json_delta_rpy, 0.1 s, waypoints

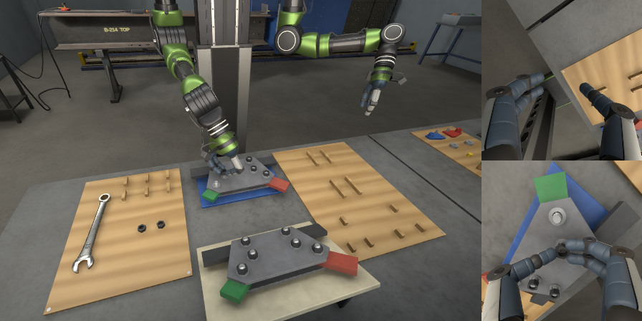R 454 -127 51, 0 0 -100, -76 -65 0, 12, tips 0 -15 129, 12 13 130, -12 14 131. L 349 452 164, -1 0 -100, 83 -56 0, 55, tips 0 37 146, 12 -35 146, -12 -36 146. Base. Camera 969 -243 537, -74 24 -63, 28 96 4

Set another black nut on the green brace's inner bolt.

{"right": {"position": {"x": -0.5, "y": 0.9, "z": -6.7}, "rotation": {"roll": -0.1, "pitch": 0.2, "yaw": -0.5}, "grip": 0.00, "thumb": {"thumb_x": 0.0, "thumb_y": 2.6, "thumb_z": -1.0}, "index": {"index_x": 0.0, "index_y": -2.1, "index_z": -1.1}, "middle": {"middle_x": 0.0, "middle_y": -2.8, "middle_z": -1.3}}, "left": {"position": {"x": -0.2, "y": -0.2, "z": 0.1}, "index": {"index_x": 0.0, "index_y": -0.3, "index_z": 0.0}, "middle": {"middle_x": 0.0, "middle_y": -0.1, "middle_z": -0.1}}, "base": {"forward": -0.1, "left": -0.2, "turn_left": 0.0}}
